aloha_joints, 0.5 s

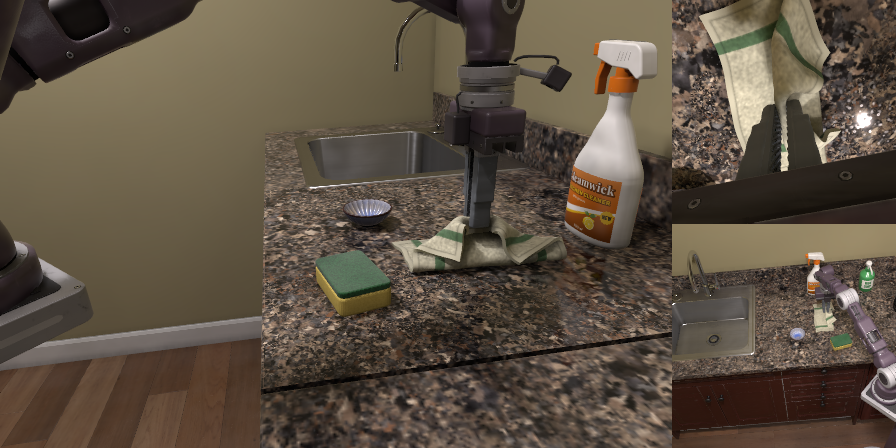R joints 20 63 -4 47 3 70 22, 603 -245 63, 0 0 -100, -71 -71 0, 8. Camera 56 -435 289, 73 57 -38, 60 -80 -5
[0.357, 1.104, -0.062, 0.821, 0.060, 1.219, 0.383, 0.08]

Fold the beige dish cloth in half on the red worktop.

[0.336, 1.152, -0.062, 0.827, 0.065, 1.162, 0.400, 0.04]
